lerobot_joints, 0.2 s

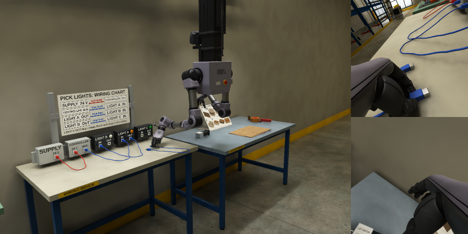R joints -3 0 141 0 -101 0, 385 -270 245, 0 0 -100, 100 0 0, 96, tips 15 -12 123, 26 105 124, 5 106 125, -16 106 122, -40 102 103. L joints -16 3 98 -35 -91 129, 284 413 17, 22 13 -97, 51 -86 0, 8, tips 14 -35 124, 22 -59 125, 5 -56 124, -11 -40 63, -27 -37 57. Torso joints 605. Base. Camera -1462 1745 677, 73 -66 -19, -68 -74 -3
{"right_j1.pos": -3.3, "right_j2.pos": -0.1, "right_j3.pos": 141.1, "right_j4.pos": 0.0, "right_j5.pos": -100.7, "right_j6.pos": -0.1, "right_grip.pos": 100, "right_thumb_x.pos": 15.1, "right_thumb_y.pos": -12.1, "right_thumb_z.pos": 123.0, "right_index_x.pos": 25.9, "right_index_y.pos": 105.5, "right_index_z.pos": 124.4, "right_middle_x.pos": 5.0, "right_middle_y.pos": 106.4, "right_middle_z.pos": 125.3, "right_ring_x.pos": -16.1, "right_ring_y.pos": 106.2, "right_ring_z.pos": 121.7, "right_little_x.pos": -39.7, "right_little_y.pos": 102.0, "right_little_z.pos": 103.2, "left_j1.pos": -16.1, "left_j2.pos": 3.1, "left_j3.pos": 97.6, "left_j4.pos": -35.4, "left_j5.pos": -91.1, "left_j6.pos": 128.8, "left_grip.pos": 8, "left_thumb_x.pos": 14.4, "left_thumb_y.pos": -34.9, "left_thumb_z.pos": 123.5, "left_index_x.pos": 21.5, "left_index_y.pos": -59.0, "left_index_z.pos": 125.2, "left_middle_x.pos": 5.0, "left_middle_y.pos": -56.1, "left_middle_z.pos": 124.5, "left_ring_x.pos": -11.4, "left_ring_y.pos": -39.9, "left_ring_z.pos": 62.7, "left_little_x.pos": -27.0, "left_little_y.pos": -37.3, "left_little_z.pos": 56.6, "t1.pos": 604.6, "forward.pos": 0.0, "left.pos": 0.0, "turn_left.pos": 0.0}

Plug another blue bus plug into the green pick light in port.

{"right_j1.pos": -3.3, "right_j2.pos": -0.1, "right_j3.pos": 141.0, "right_j4.pos": 0.0, "right_j5.pos": -100.8, "right_j6.pos": -0.1, "right_grip.pos": 100, "right_thumb_x.pos": 15.0, "right_thumb_y.pos": -12.0, "right_thumb_z.pos": 123.1, "right_index_x.pos": 25.9, "right_index_y.pos": 105.4, "right_index_z.pos": 124.4, "right_middle_x.pos": 5.0, "right_middle_y.pos": 106.3, "right_middle_z.pos": 125.3, "right_ring_x.pos": -16.1, "right_ring_y.pos": 106.2, "right_ring_z.pos": 121.8, "right_little_x.pos": -39.7, "right_little_y.pos": 102.0, "right_little_z.pos": 103.2, "left_j1.pos": -16.8, "left_j2.pos": 3.1, "left_j3.pos": 100.8, "left_j4.pos": -35.4, "left_j5.pos": -93.1, "left_j6.pos": 127.4, "left_grip.pos": 0, "left_thumb_x.pos": 18.4, "left_thumb_y.pos": -63.9, "left_thumb_z.pos": 110.5, "left_index_x.pos": 20.5, "left_index_y.pos": -42.1, "left_index_z.pos": 118.2, "left_middle_x.pos": 5.0, "left_middle_y.pos": -43.1, "left_middle_z.pos": 117.4, "left_ring_x.pos": -11.3, "left_ring_y.pos": -39.9, "left_ring_z.pos": 60.4, "left_little_x.pos": -27.0, "left_little_y.pos": -37.3, "left_little_z.pos": 54.5, "t1.pos": 604.7, "forward.pos": 0.0, "left.pos": 0.1, "turn_left.pos": 0.0}
